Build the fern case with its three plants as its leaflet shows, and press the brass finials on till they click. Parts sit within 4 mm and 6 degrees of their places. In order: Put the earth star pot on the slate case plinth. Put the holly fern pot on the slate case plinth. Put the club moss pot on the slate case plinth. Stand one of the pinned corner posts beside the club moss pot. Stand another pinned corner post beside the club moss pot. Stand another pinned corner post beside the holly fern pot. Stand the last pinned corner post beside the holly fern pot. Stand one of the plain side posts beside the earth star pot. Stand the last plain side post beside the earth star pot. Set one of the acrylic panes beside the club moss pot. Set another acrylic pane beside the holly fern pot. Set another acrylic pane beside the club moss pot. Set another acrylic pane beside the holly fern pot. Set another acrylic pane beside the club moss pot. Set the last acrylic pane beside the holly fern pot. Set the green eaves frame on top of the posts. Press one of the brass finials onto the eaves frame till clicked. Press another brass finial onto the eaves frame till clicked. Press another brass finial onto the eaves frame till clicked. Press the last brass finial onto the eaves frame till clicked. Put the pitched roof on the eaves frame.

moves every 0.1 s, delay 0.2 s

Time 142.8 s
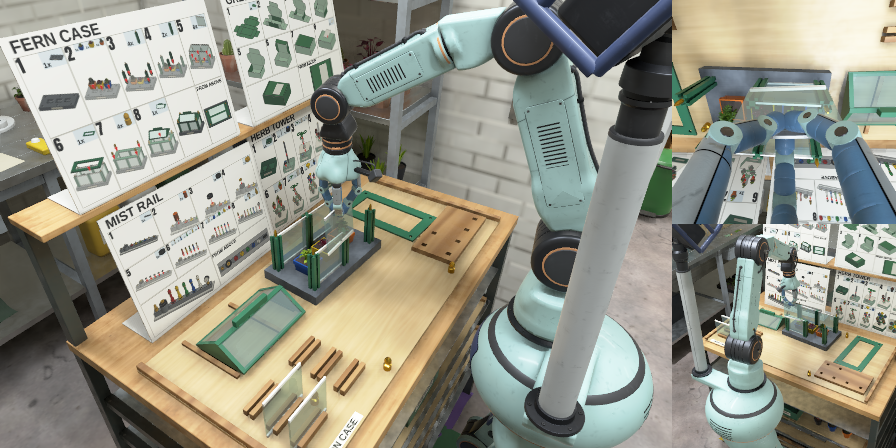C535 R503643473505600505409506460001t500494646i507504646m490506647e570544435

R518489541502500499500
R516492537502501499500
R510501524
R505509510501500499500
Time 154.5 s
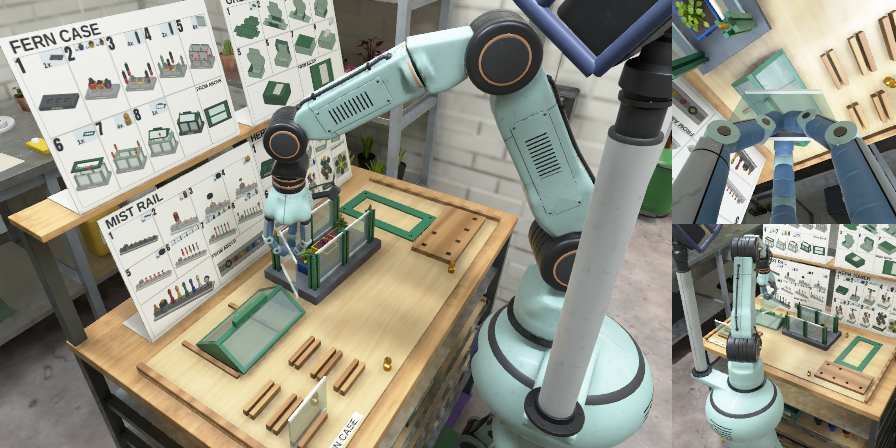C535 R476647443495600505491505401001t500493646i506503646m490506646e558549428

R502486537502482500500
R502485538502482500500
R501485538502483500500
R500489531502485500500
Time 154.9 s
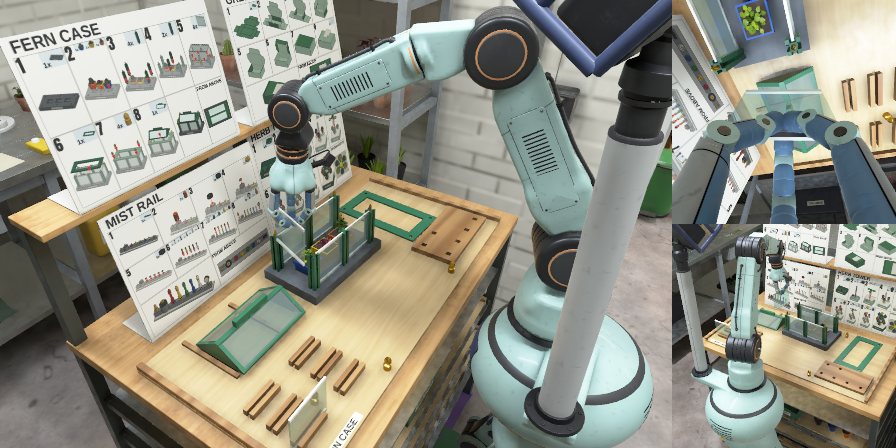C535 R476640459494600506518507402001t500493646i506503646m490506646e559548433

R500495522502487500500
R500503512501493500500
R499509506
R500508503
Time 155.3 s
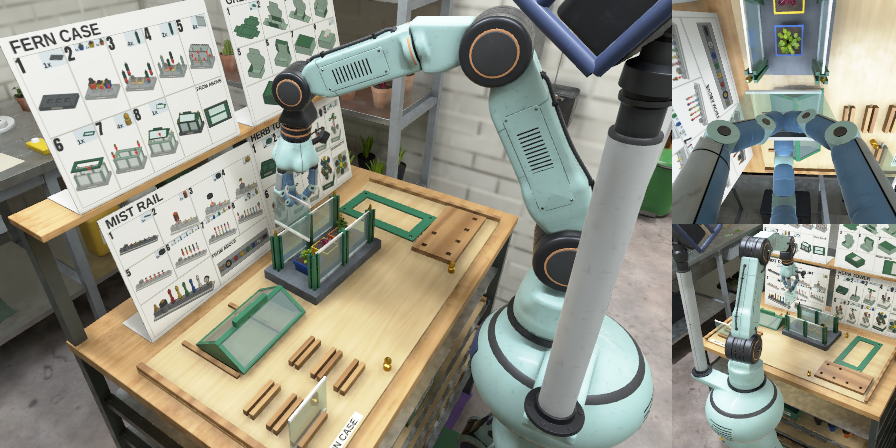C535 R477637471492599506538509408001t500493646i506503646m490506646e560549437

R500503501
hold
hold
R501506500500500501500
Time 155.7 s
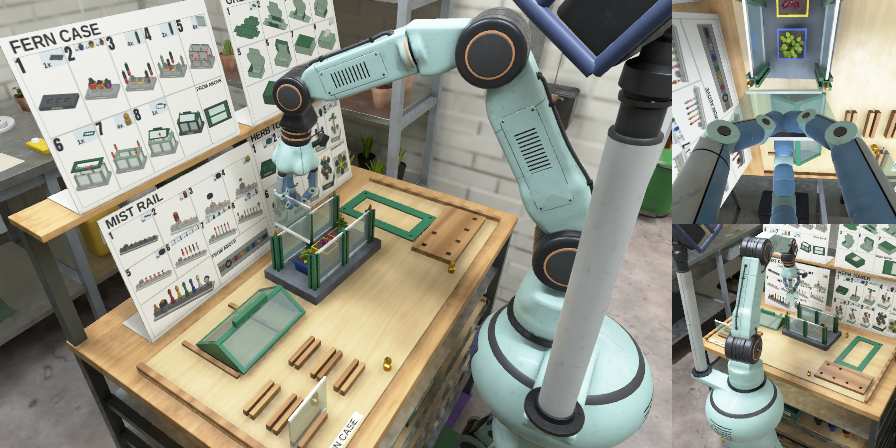C535 R476639472492599507539509408001t500493646i506503646m490506646e558550438

R502512501499500502500i489496493
R503513501498500502500
R503511501499500502500
R502510500
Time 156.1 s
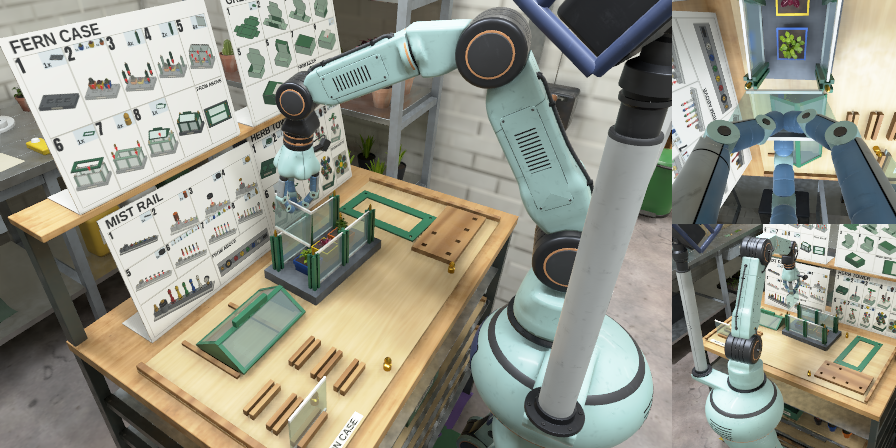C535 R477643472490599505538509408001t500493646i506503645m490506646e559550439

R501509500
R502507500
R502505499499500500500
R500506500499500499500i489494493
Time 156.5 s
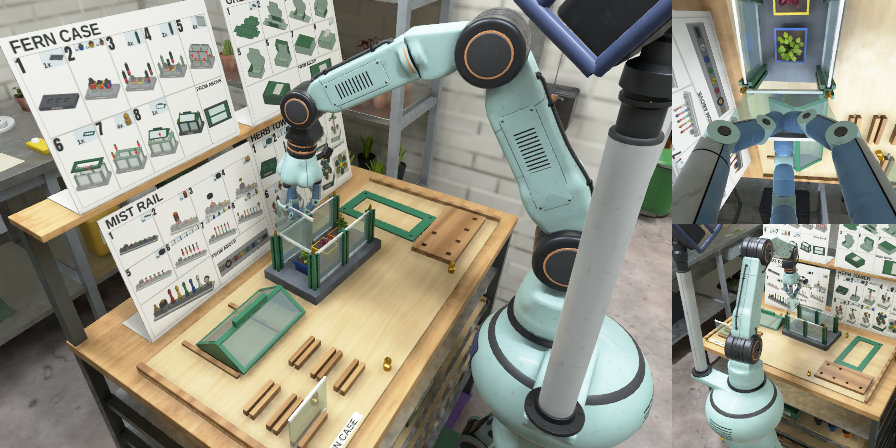C535 R478647472489599505538509408001t500493646i506503645m490506646e558550439

R498510502498500498500
R496514503497500496500
R495516504497500495500
R497511503498500497500
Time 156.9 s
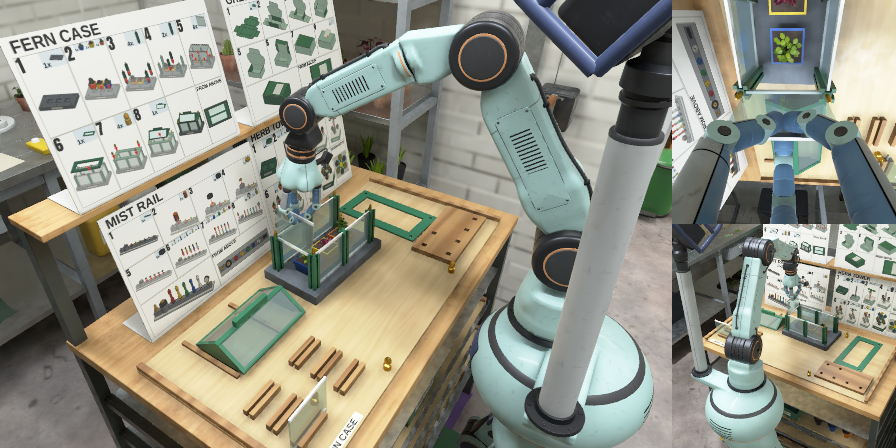C535 R477651473492600502539505408001t500493646i506503645m490506646e555553441

hold
hold
hold
R499508500
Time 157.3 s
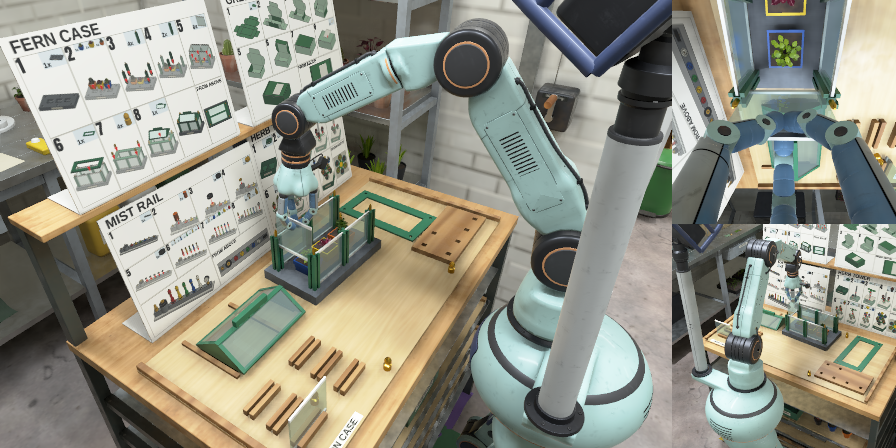C535 R477654473495600500539502408001t500493646i506503645m490506646e552555442

R498517499500500499500
R499525498
R500529498501501499500
R501528499
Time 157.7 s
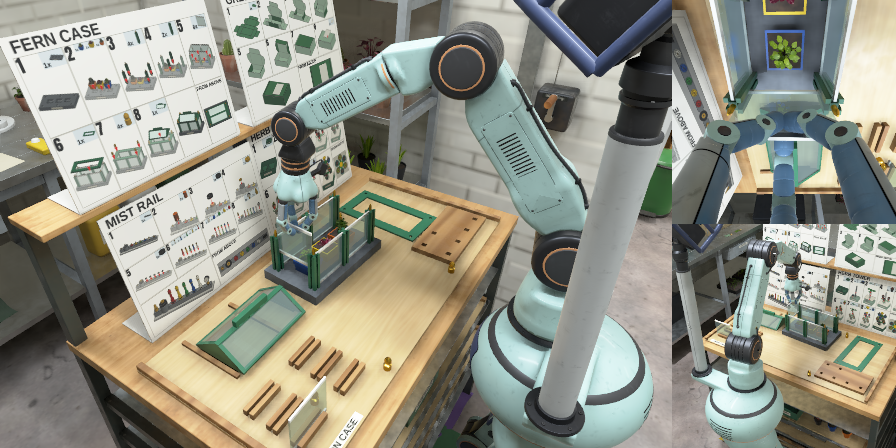C535 R476659473496600500539502408001t500493646i506503645m490506646e551556443

R500522500501500499500
R500516500
R499512500
hold
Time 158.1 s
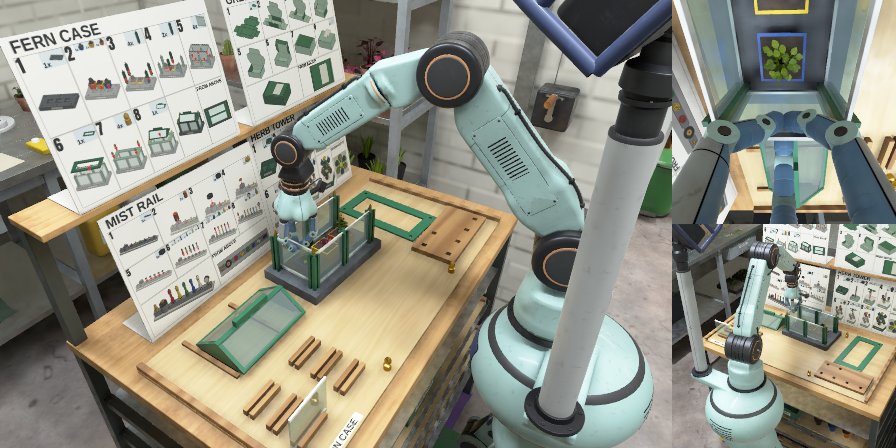C535 R476671473498600501538502408001t500493646i506503645m490506646e545561444

hold
Rt500506497i492496495m509495495
Rt500502499i497499499m503498499
Rt500499500i501501500m499501500
Rt500497500i503502500m498502500
R500502500t500495500i504503500m496502500
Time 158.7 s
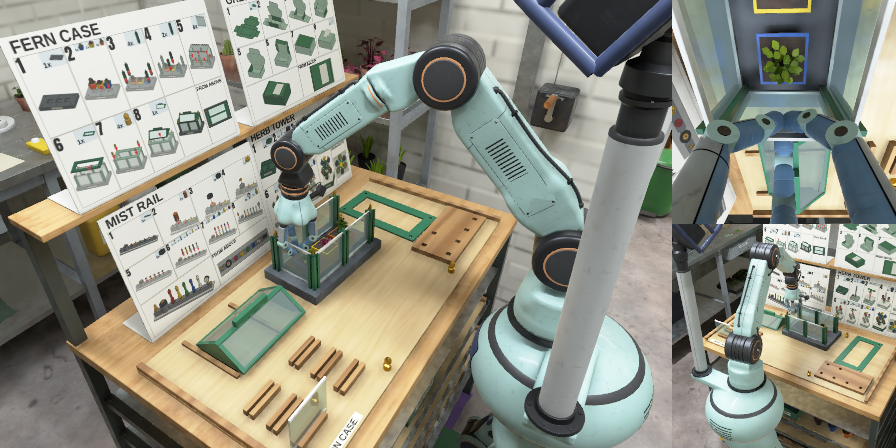C535 R476672473497600502538502408003t500492646i507503646m489506646e545561445

Rt500486500i512507501m489507500
Ri511507501m490505500
Rm496503500
hold
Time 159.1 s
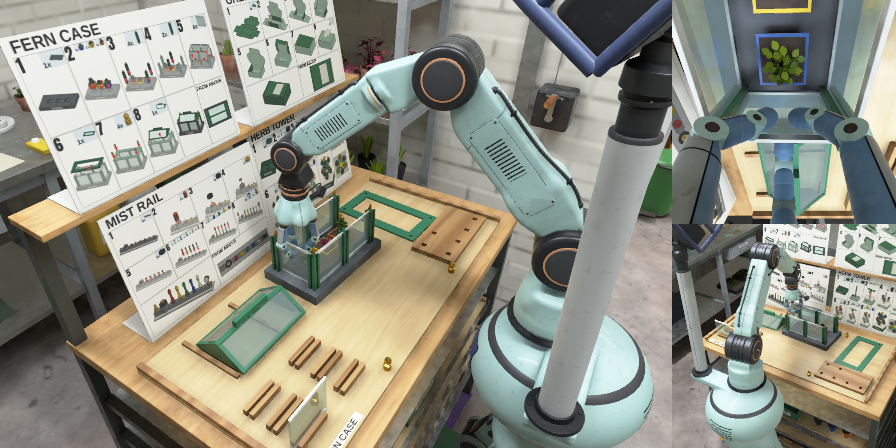C535 R476673473498600502538502408025t500480646i516509646m480511646e544561445

hold
hold
hold
R501491500
R502481499
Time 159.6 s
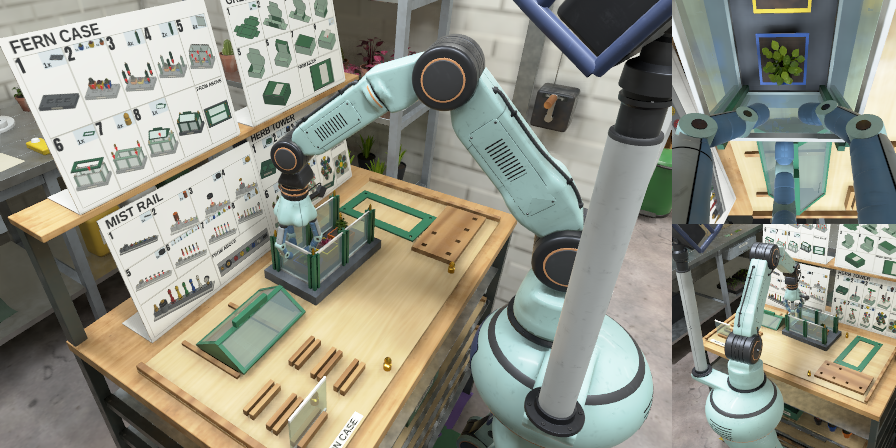C535 R476672473498600502538502408030t500477646i520511646m480512646e544561445

R502472495
R502470489500501500500
R501477481500504500500
R501488475499508499500t500495500i504503500m496502500
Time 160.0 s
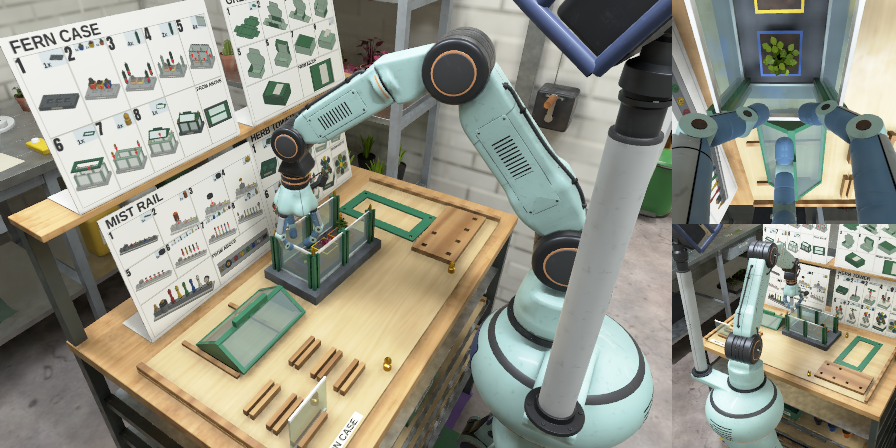C535 R477663472497600502538503408030t500477646i520511646m480512646e548558443

R501496474499513499500
R502500475500516500500i504502500
R504501470500517500500
R505501464499518500500
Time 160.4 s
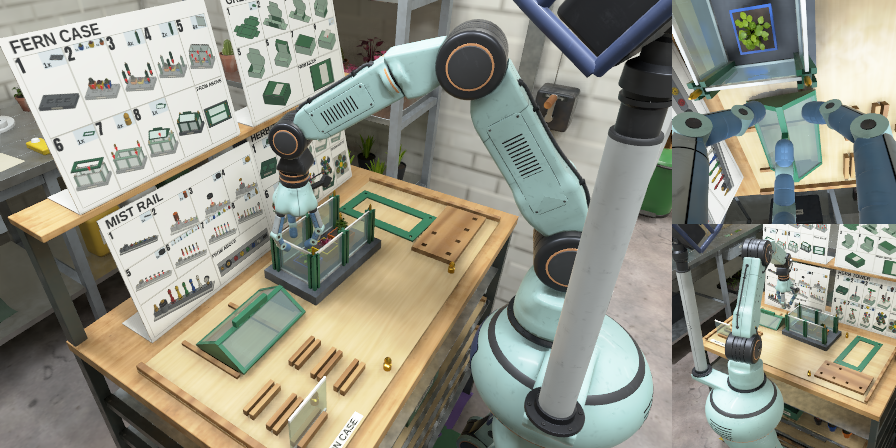C535 R478659460498600502521502402038t500472646i523514646m477514646e552554437

R504503461499518500500
R503504460499518500500
R503503460499518500500
R504503460499518499500
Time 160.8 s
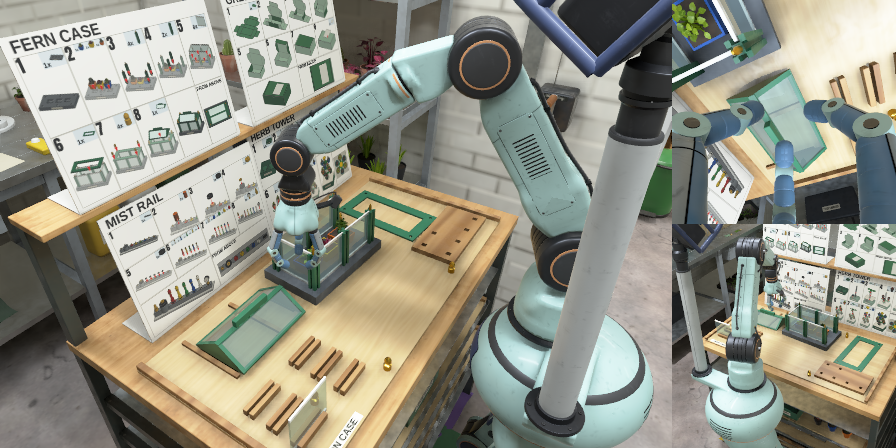C535 R479660446498600502497502400040t500472646i524514647m476514646e553552432

R505503459499518499500
R505503458499518500500
R505503459499518500500
R505504461499518500500
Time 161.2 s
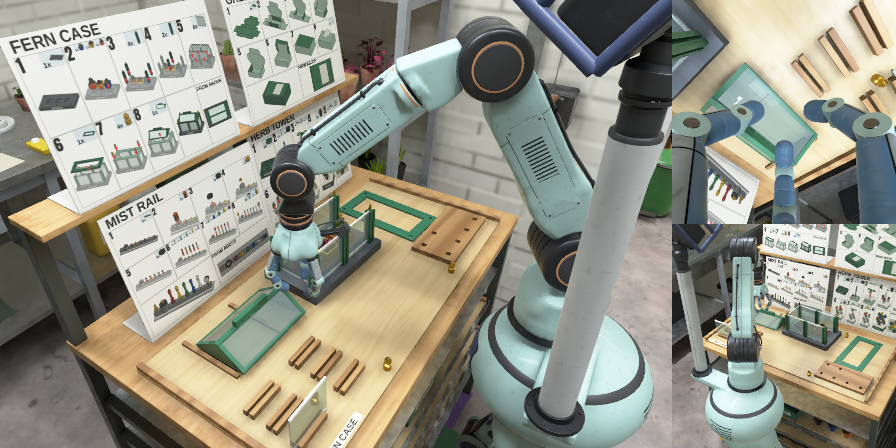C535 R481661428499600502470502405040t500472646i524514647m476514646e554551426

R504503460499518500500
R504502459499518500500
R505502458499519500500
R506503459499518500500
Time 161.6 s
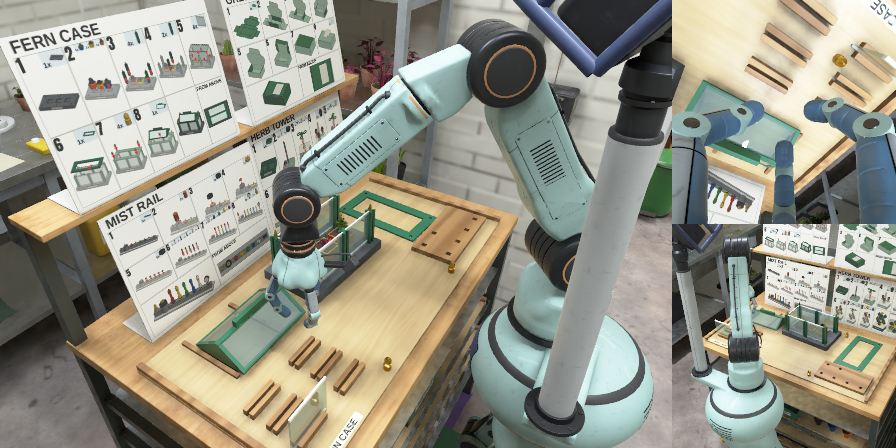C535 R484662410499600502445501416040t500472646i524514647m476514646e555550419

R506503458499518500500
R505503459499518500500
R505503459499518500500
R504504460498517500500
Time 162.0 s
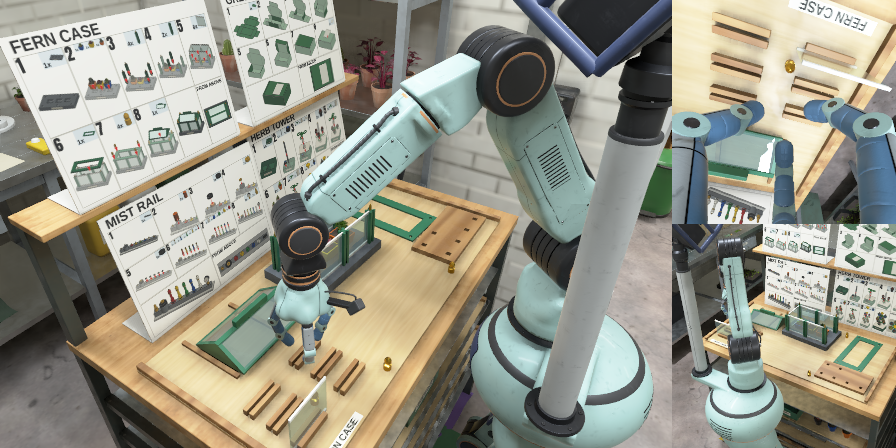C535 R486663392500600501424501434040t500472646i524514647m476514646e554551412

R503507469498513500500
R502512479499509500500
R501515491500505500500
R501514498
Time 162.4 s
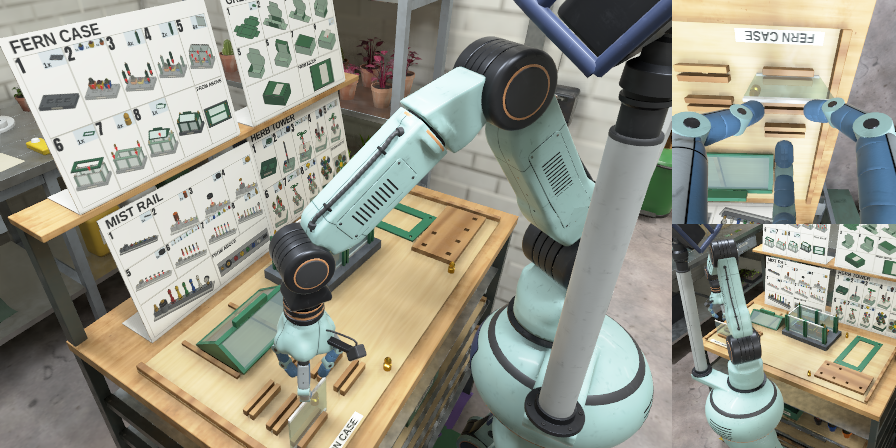C535 R488667376500600500411500454040t500472646i524514647m476514646e552553404

R501509500
R500503500
hold
hold
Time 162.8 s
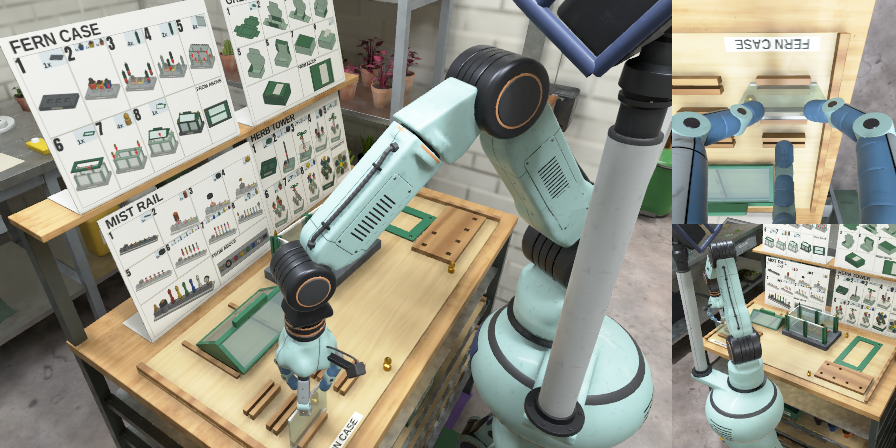C535 R488671375500600500410500456040t500472646i524514647m476514646e550554403

R500508501
R500515501t500504500i496498500m503498500
R500517501
R500515500499499500500t500504500i496498500m503498500
R500509500t500504500i496498500m504498500
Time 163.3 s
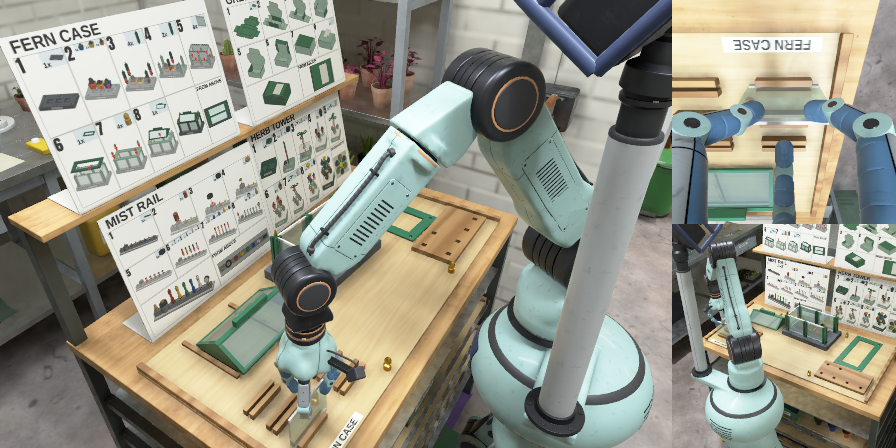C535 R488674375500600500410500456038t500473646i524514647m477514646e549556403

R500503500500500500500i496498500m504498500
Rt500504500i496497500m504498500
Rt500504500i496497500m504498500
Rt500504500i496497500m504498500
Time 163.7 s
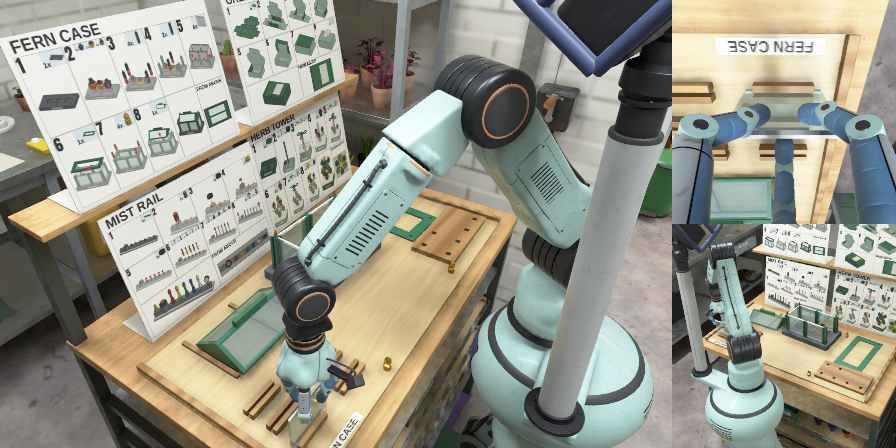C535 R488678375500600500411500455026t500479646i518511647m482511646e547557402

Rt500504500i495498500m504497500
Rt500504500i495498500m504497500
Rt500504501i495498500m504497500
Rt500504501i495497500m504498500
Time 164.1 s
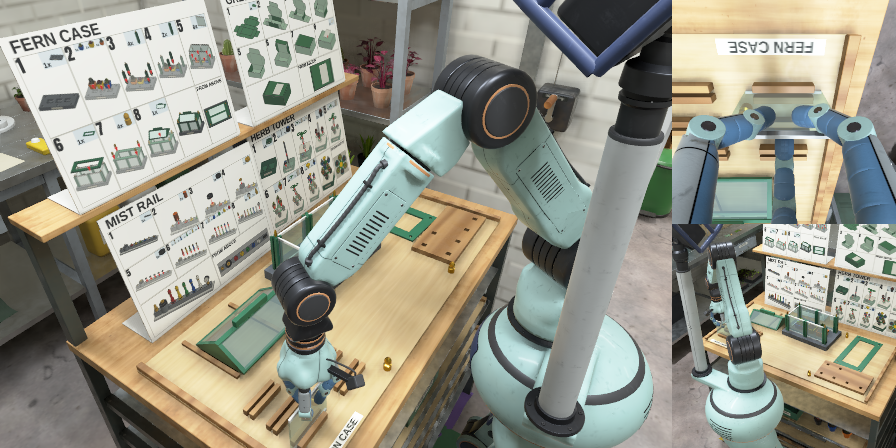C535 R488678375500600500411500455015t500484646i513508647m486508646e547557402

Rt500504500i495497500m504498500
Rt500506500i499499500m501500500
Rt500506499i500500499m500500499
R500498500t500506499m500500499
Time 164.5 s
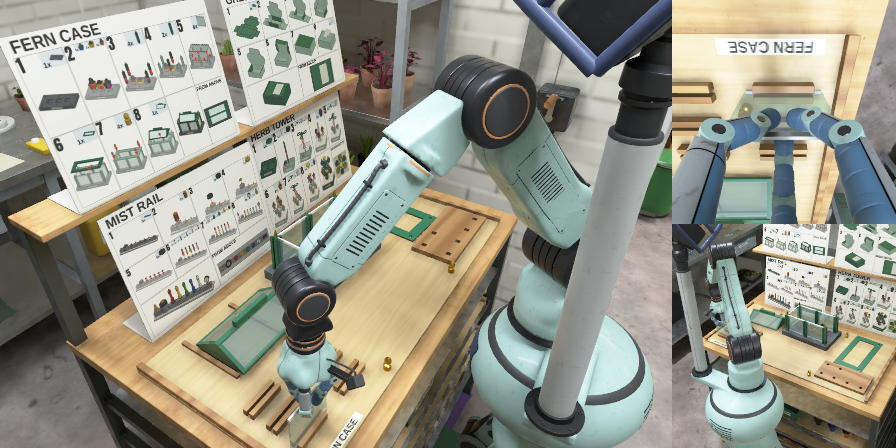C535 R488678375500600500411500455007t500488647i509505647m489506647e547557402

R500490500t500503499i495497498m505496498
R500480500t500504497i490495496m511493495
R501470502t500508495i486492493m515491492
R501462505t500509494i487493492
